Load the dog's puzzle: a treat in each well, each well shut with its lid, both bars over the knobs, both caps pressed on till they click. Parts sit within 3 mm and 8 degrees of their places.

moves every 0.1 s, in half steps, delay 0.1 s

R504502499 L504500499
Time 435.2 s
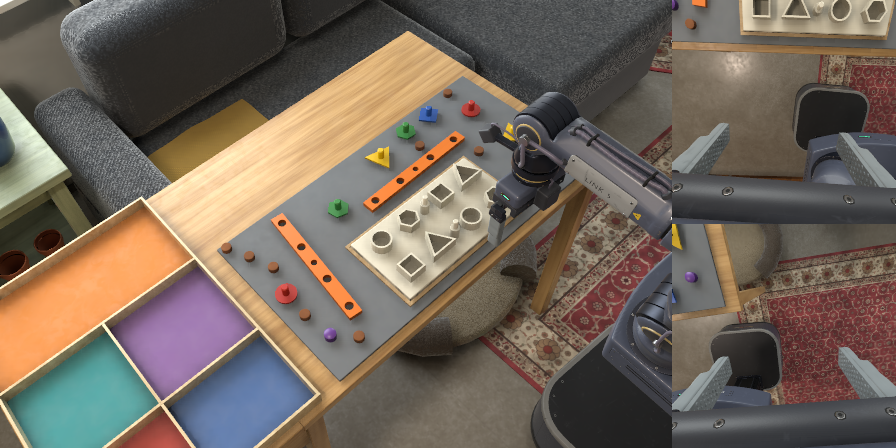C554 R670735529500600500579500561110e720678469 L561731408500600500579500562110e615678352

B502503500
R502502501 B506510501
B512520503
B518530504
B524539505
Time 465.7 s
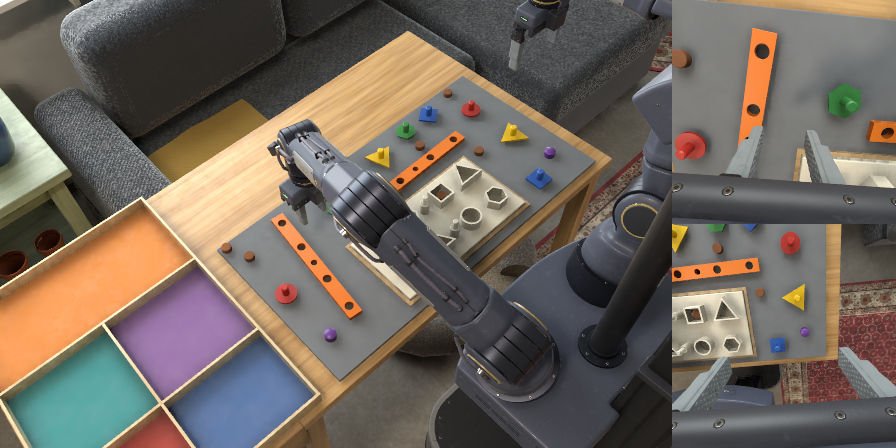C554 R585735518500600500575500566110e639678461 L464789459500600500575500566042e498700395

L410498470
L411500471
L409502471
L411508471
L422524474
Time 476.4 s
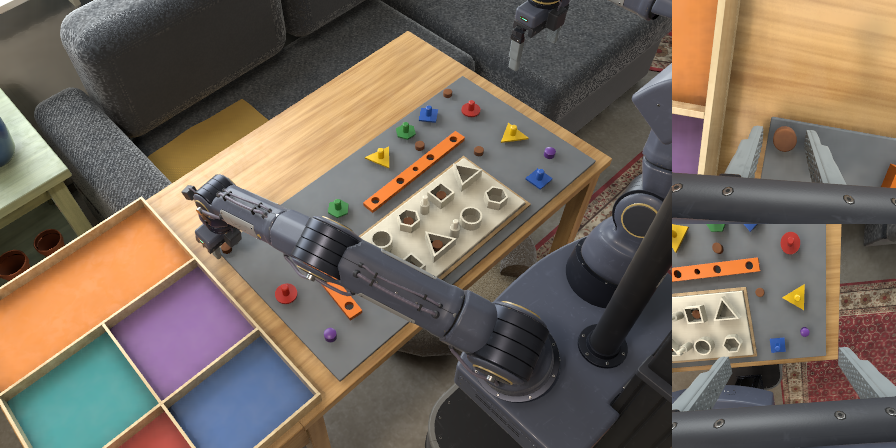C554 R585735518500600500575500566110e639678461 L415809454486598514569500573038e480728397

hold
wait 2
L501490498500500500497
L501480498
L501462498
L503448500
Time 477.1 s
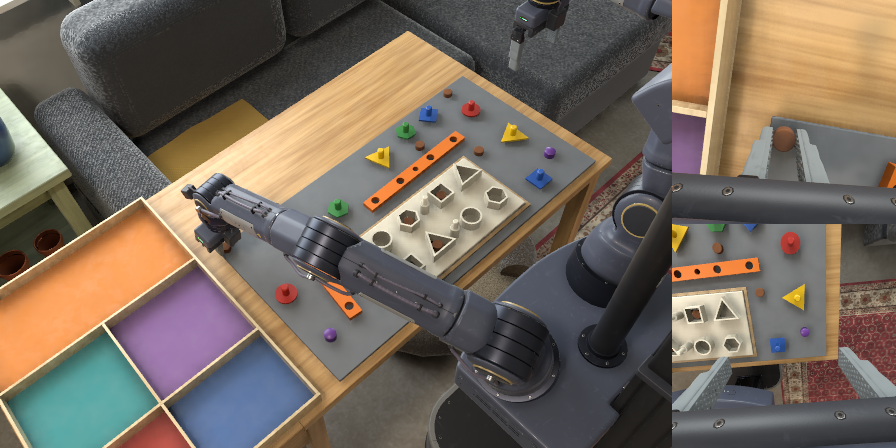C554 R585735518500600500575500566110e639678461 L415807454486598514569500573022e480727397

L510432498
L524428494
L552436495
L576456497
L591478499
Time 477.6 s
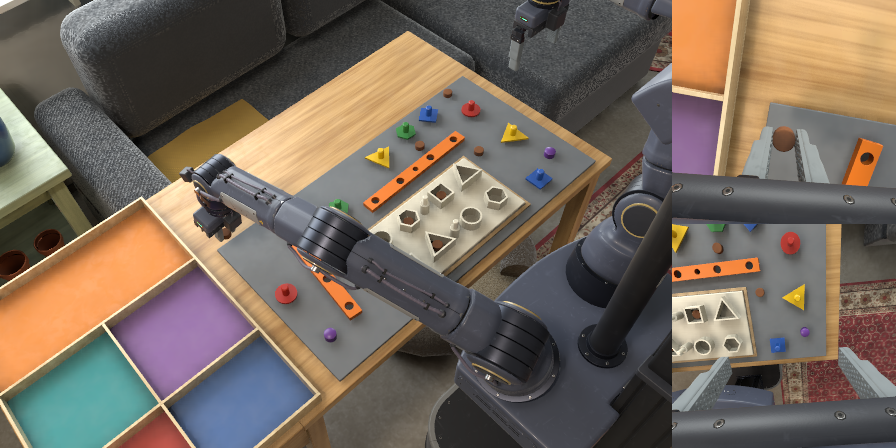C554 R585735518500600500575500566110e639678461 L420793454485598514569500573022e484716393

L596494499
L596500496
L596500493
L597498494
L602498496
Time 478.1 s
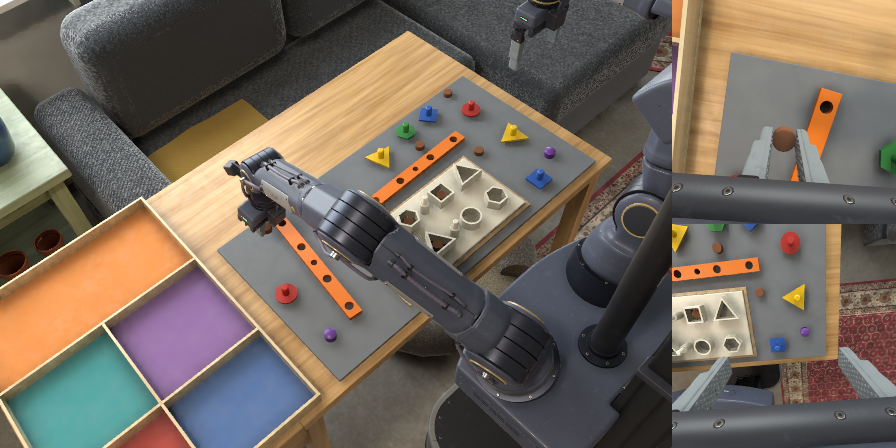C554 R585735518500600500575500566110e639678461 L443790453485598514568500573022e494700387

L600498497
L598498497
L597500494
L596500493500498500500e532476488
L596500493
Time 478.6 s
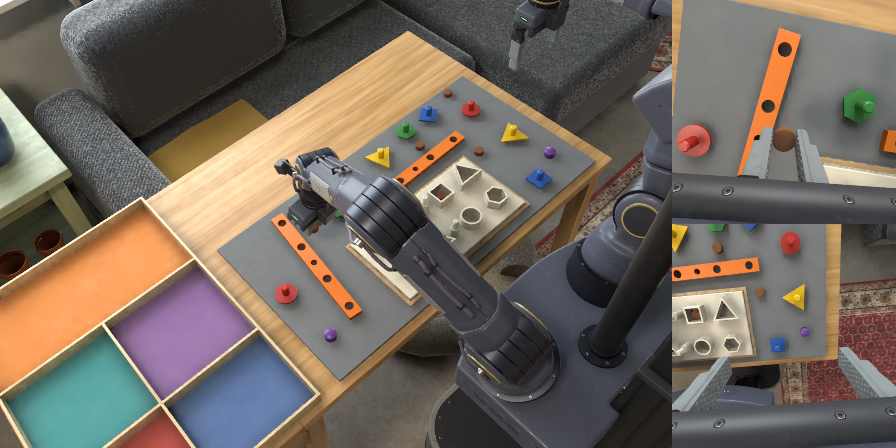C554 R585735518500600500575500566110e639678461 L469790453485598514569500573022e505690384

L596500496
L596500496
L595504497
L583516495
L566530497
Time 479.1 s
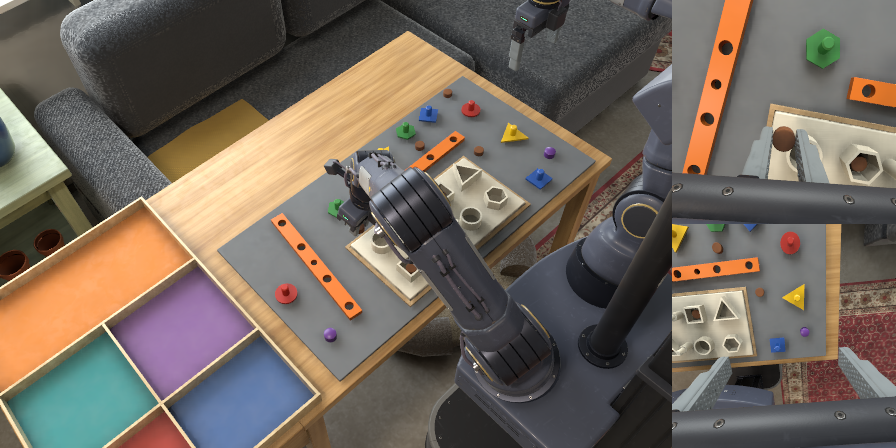C554 R585735518500600500575500566110e639678461 L494791452485598514568500573022e514684383

L541540496
L518540497
L504528498
L501516498
L500506500
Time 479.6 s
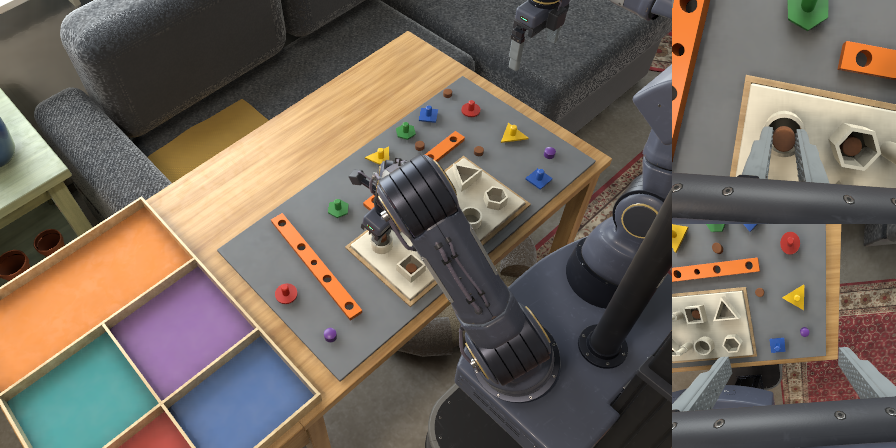C554 R585735518500600500575500566110e639678461 L503800451485598514568500573022e515685389

hold
hold
L500498500500500500509
hold
hold
hold
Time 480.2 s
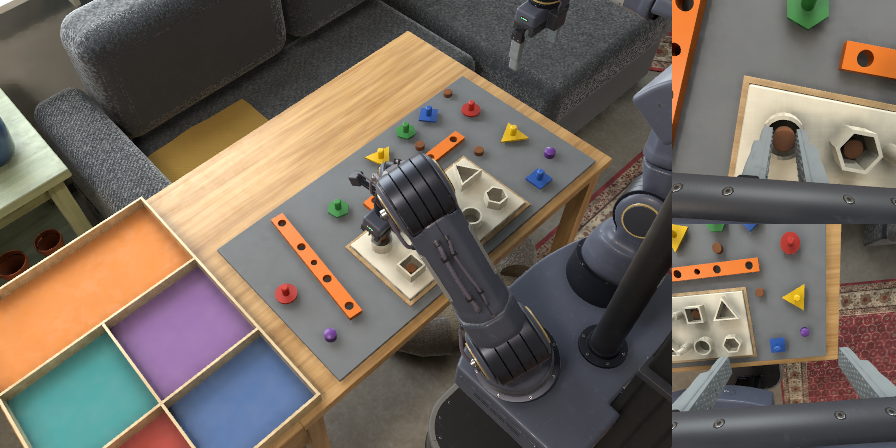C554 R585735518500600500575500566110e639678461 L503800452485598514568500573030e515686390

hold
hold
R497506497500500500460 L500490497500500500505
R493516499500500500460 L500480497
R489530498500500500460 L495466496
R484542497 L490456494
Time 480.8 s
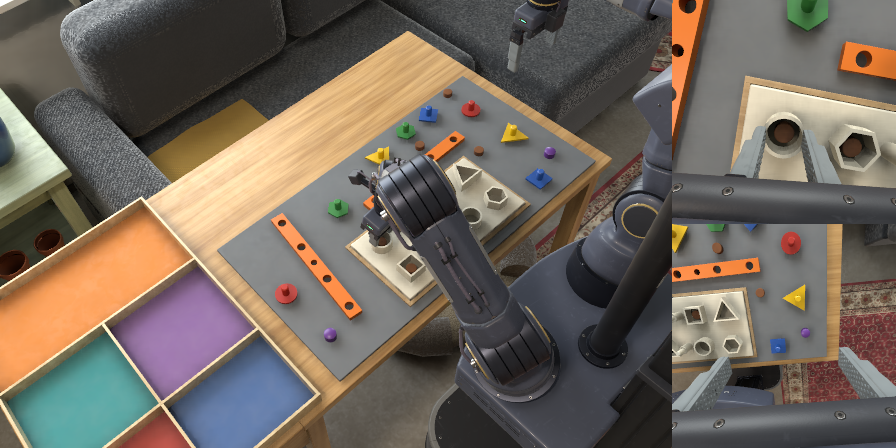C554 R585737518500600500575500566110e638678461 L503799451485598513568500573036e515685389

R480558496500500500460 L466454481498502499500
R474570496500500500460 L445462468
R470576498500500500468 L428482458495504496500
R469580499 L419496453492504493500
R466584500 L411502450489506491500
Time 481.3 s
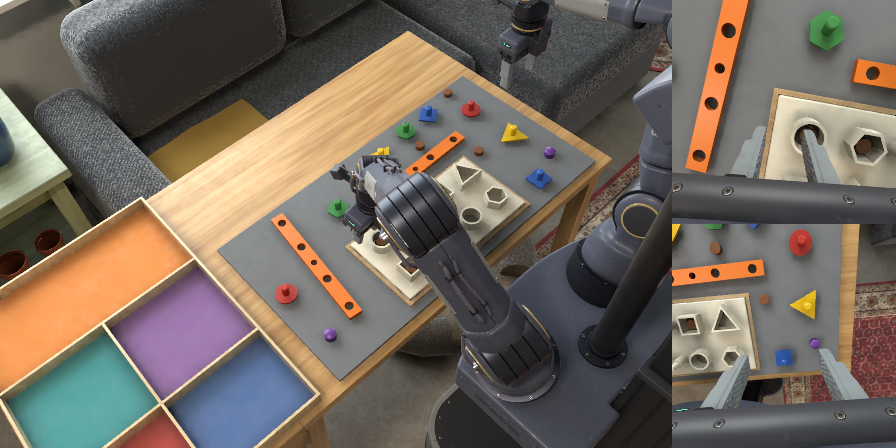C554 R579752518501600500575500566070e634679465 L493790446487598512569500572036e514683379

R463582500 L414500449489508491500
R466582500 L416500451489508491500
R469584499 L416498451489506491500
R476586500 L414498452491506492500
R480590499 L414498452492506493500
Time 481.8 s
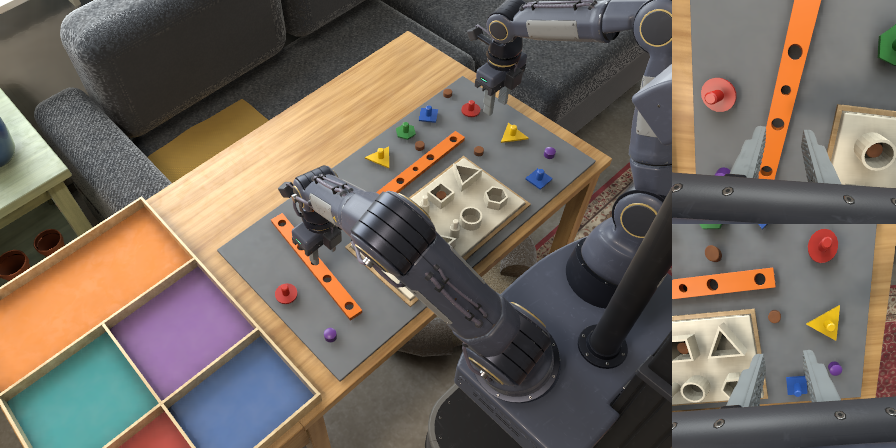C554 R570774519501600500575500566038e623683472 L470790433496600504573500568036e506688375

R484588500 L425504459495504496500
R489590501 L435510465
R494586500 L454522474
R498574499 L476528485
R500560497 L492524491
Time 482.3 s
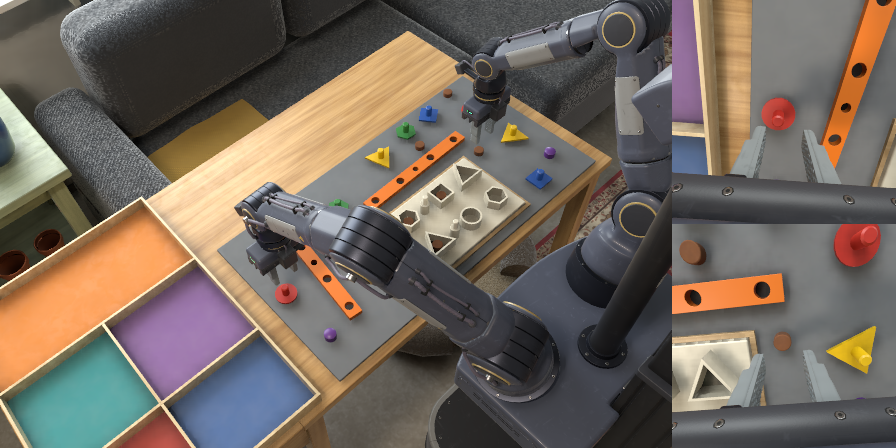C554 R565798519501600500575500566038e613690481 L452792424500600500575500566036e498693374

R500546497 L498516496
R501528498
R504514498
R503506500
hold
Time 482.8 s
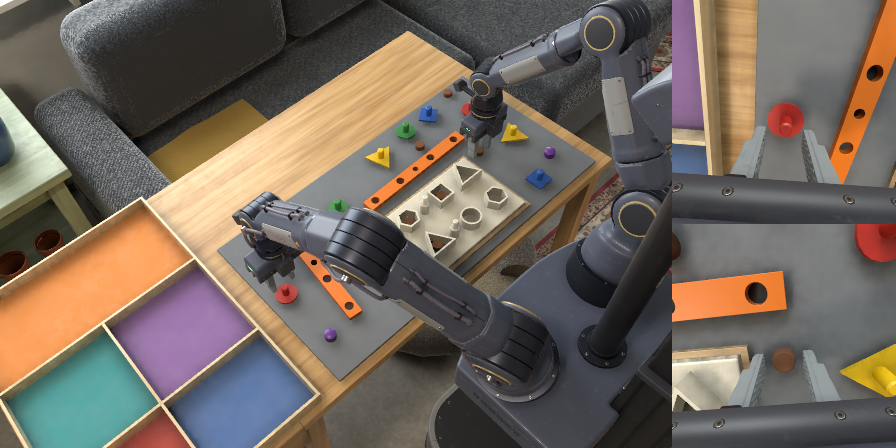C554 R565809519500600500575500566038e609694485 L450796423500600500575500566036e497695375

hold
R501498498
hold
hold
R501498498
R503496497
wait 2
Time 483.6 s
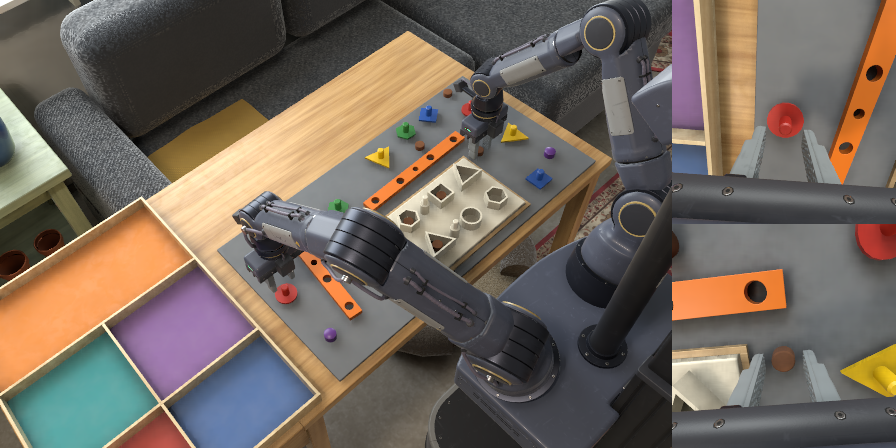C554 R566809518500600500575500566038e609694485 L450796423500600500575500566036e497695375

hold
R500500500500500500482
hold
hold
hold
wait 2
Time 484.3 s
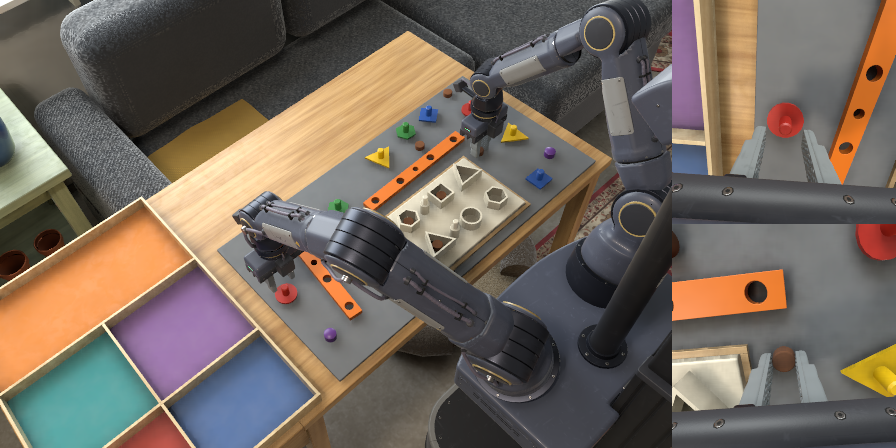C554 R565809518500600500575500566022e608694485 L450796423500600500575500566036e497695375

hold
R503498500502500501497
hold
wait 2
R501492498
R501482498
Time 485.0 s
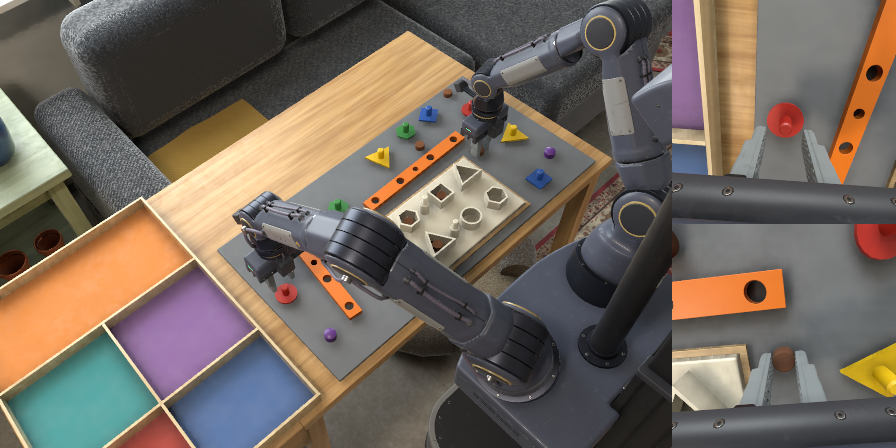C554 R566809518500600501575500566022e609694484 L450796423500600500575500566036e497695375

R501468498
R500456497
R498444490
R493440478
R484446457
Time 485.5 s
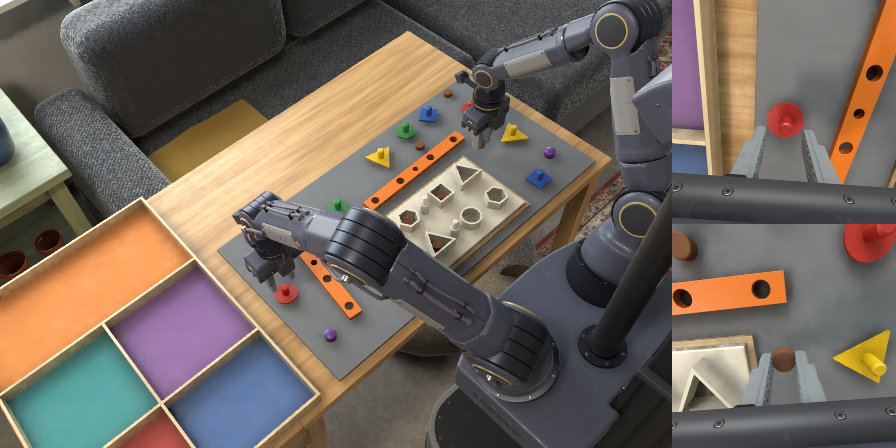C554 R565800518500600501575500566022e612690481 L450796423500600500575500566036e497695375

R476462437
R469480426
R466496423
R468512430
R475524444
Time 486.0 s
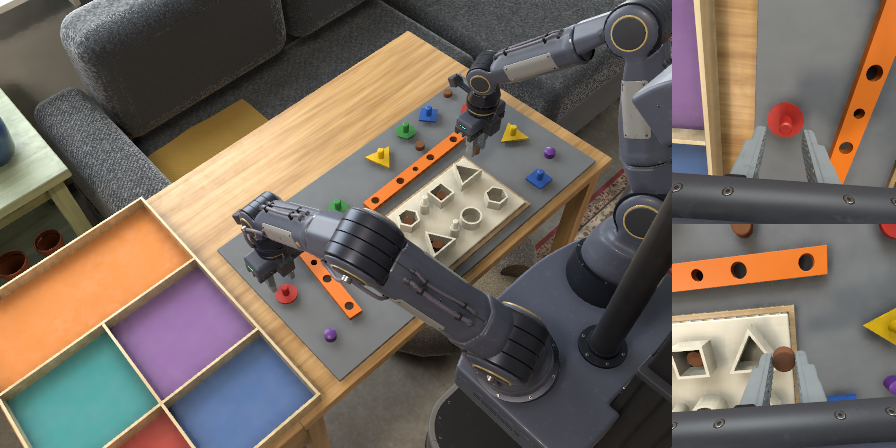C554 R559792503500600501575499566022e613685473 L450796423500600500575500566036e497695375

R485532466
R493534483
R498526496
R502514501
hold
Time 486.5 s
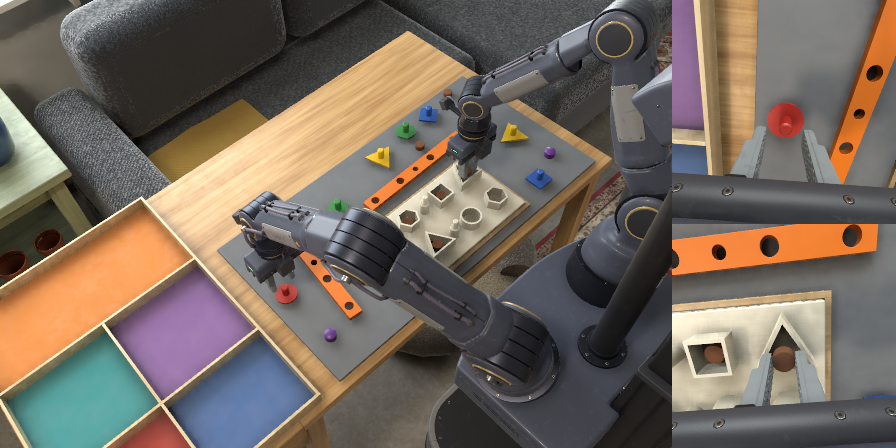C554 R554800494500600501575499566022e607686472 L450796423500600500575500566036e497695375

R503502500
hold
hold
R503498500500498500509
hold
